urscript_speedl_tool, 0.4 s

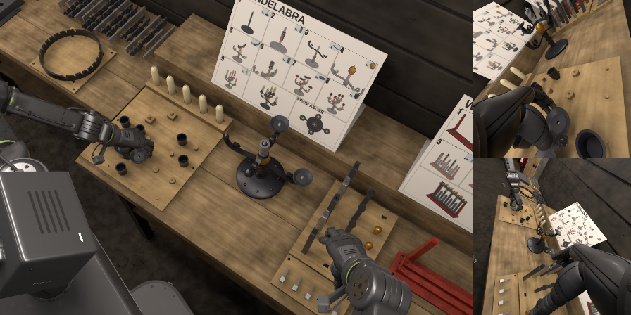R 189 866 221, 0 100 0, -18 0 98, 81, tips 13 -10 103, 18 89 104, 3 89 105, -11 90 102, -24 88 86. L -279 1162 612, 0 100 0, -97 0 -26, 45, tips 13 -10 104, 20 -68 105, 5 -68 105, -8 -35 48, -18 -35 43. Base. Camera 1190, 1 89 46, 100 -1 0

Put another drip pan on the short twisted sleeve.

speedl(in_tool([0.000, 0.000, 0.000, 0.00, 0.00, 0.00]), a=5) # right
rq_move(0) # right
set_thumb([0.000, 0.000, 0.000]) # right
set_index([0.000, 0.000, 0.000]) # right
set_middle([0.000, 0.000, 0.000]) # right
set_ring([0.000, 0.000, 0.000]) # right
set_little([0.000, 0.000, 0.000]) # right
speedl(in_tool([0.021, -0.058, -0.146, 0.00, 0.00, -0.11]), a=5) # left
rq_move(161) # left
set_thumb([0.000, 0.000, 0.000]) # left
set_index([0.000, 0.000, 0.000]) # left
set_middle([0.000, 0.000, 0.000]) # left
set_ring([0.000, -0.004, -0.004]) # left
set_little([0.000, 0.000, 0.000]) # left
set_base([0.000, 0.000, 0.000])
